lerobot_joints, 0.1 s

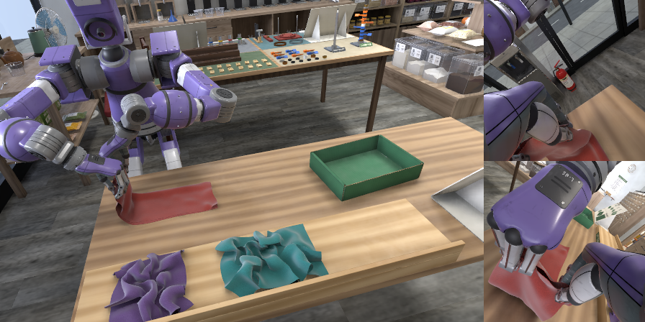R joints 108 32 -77 84 105 -66 -43, 538 -16 130, 0 4 -100, -1 100 4, 0, tips 15 37 126, 21 51 126, 3 52 127, -13 47 122. L joints 98 32 -66 110 87 -74 -18, 438 -15 132, 0 4 -100, 0 100 4, 0, tips 14 -38 125, 20 -51 126, 4 -47 126, -13 -47 122. Torso joints 384. Base. Camera 1266 231 658, -81 14 -57, 22 97 -7
{"right_j1.pos": 108.1, "right_j2.pos": 31.6, "right_j3.pos": -76.7, "right_j4.pos": 84.5, "right_j5.pos": 105.1, "right_j6.pos": -66.0, "right_j7.pos": -43.4, "right_grip.pos": 0, "right_thumb_x.pos": 15.0, "right_thumb_y.pos": 37.2, "right_thumb_z.pos": 126.0, "right_index_x.pos": 21.5, "right_index_y.pos": 51.3, "right_index_z.pos": 125.9, "right_middle_x.pos": 3.4, "right_middle_y.pos": 52.0, "right_middle_z.pos": 127.0, "right_ring_x.pos": -12.8, "right_ring_y.pos": 46.7, "right_ring_z.pos": 121.9, "left_j1.pos": 97.7, "left_j2.pos": 32.1, "left_j3.pos": -65.5, "left_j4.pos": 109.6, "left_j5.pos": 86.6, "left_j6.pos": -74.3, "left_j7.pos": -18.4, "left_grip.pos": 0, "left_thumb_x.pos": 13.9, "left_thumb_y.pos": -38.2, "left_thumb_z.pos": 125.3, "left_index_x.pos": 20.3, "left_index_y.pos": -50.9, "left_index_z.pos": 125.7, "left_middle_x.pos": 3.7, "left_middle_y.pos": -47.5, "left_middle_z.pos": 125.7, "left_ring_x.pos": -12.8, "left_ring_y.pos": -46.7, "left_ring_z.pos": 121.9, "t1.pos": 384.4, "forward.pos": 0.0, "left.pos": 0.0, "turn_left.pos": 0.0}

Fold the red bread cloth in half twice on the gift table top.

{"right_j1.pos": 108.1, "right_j2.pos": 31.5, "right_j3.pos": -76.7, "right_j4.pos": 84.5, "right_j5.pos": 105.1, "right_j6.pos": -66.0, "right_j7.pos": -43.3, "right_grip.pos": 0, "right_thumb_x.pos": 17.2, "right_thumb_y.pos": 61.6, "right_thumb_z.pos": 117.2, "right_index_x.pos": 19.8, "right_index_y.pos": 38.1, "right_index_z.pos": 120.9, "right_middle_x.pos": 4.4, "right_middle_y.pos": 43.3, "right_middle_z.pos": 122.6, "right_ring_x.pos": -12.8, "right_ring_y.pos": 46.5, "right_ring_z.pos": 121.8, "left_j1.pos": 97.7, "left_j2.pos": 32.2, "left_j3.pos": -65.5, "left_j4.pos": 109.7, "left_j5.pos": 86.7, "left_j6.pos": -74.2, "left_j7.pos": -18.4, "left_grip.pos": 0, "left_thumb_x.pos": 16.9, "left_thumb_y.pos": -60.2, "left_thumb_z.pos": 116.7, "left_index_x.pos": 19.5, "left_index_y.pos": -38.0, "left_index_z.pos": 120.9, "left_middle_x.pos": 4.5, "left_middle_y.pos": -41.4, "left_middle_z.pos": 123.1, "left_ring_x.pos": -12.8, "left_ring_y.pos": -46.6, "left_ring_z.pos": 121.8, "t1.pos": 384.4, "forward.pos": 0.0, "left.pos": 21.1, "turn_left.pos": 0.0}
